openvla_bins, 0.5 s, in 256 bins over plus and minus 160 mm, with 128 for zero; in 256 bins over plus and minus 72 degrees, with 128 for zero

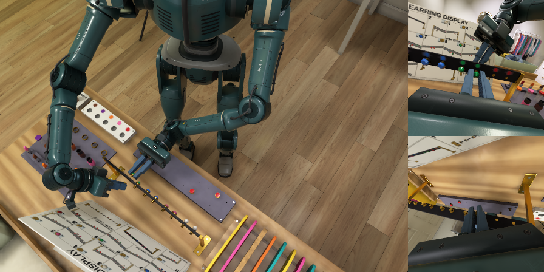R -264 158 968, 59 23 77, -71 -29 64, 6. L -228 123 994, -62 70 -37, -79 -53 31, 13. Base. Camera 1037, -3 -48 -88

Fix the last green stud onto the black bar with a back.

131 125 131 128 128 128 15 123 134 125 129 129 128 0 128 128 128
